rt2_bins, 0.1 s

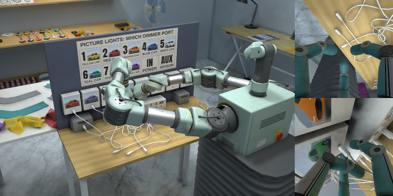R 686 244 127, 72 29 -64, -70 37 -62, 31, tips 0 29 102, 18 10 147, -18 11 147. L 421 415 210, -1 1 -100, 100 -9 -1, 28, tips 0 22 133, 19 -11 133, -19 -10 132. Base. Camera -650 927 924, 76 -46 -47, -51 -86 0

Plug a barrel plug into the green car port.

0 125 129 128 127 132 131 199 128 128 128 128 128 128 128 128 128 128 128 128 128 128 128 205 128 128 128 128 128 128 128 128 128 128 128 128
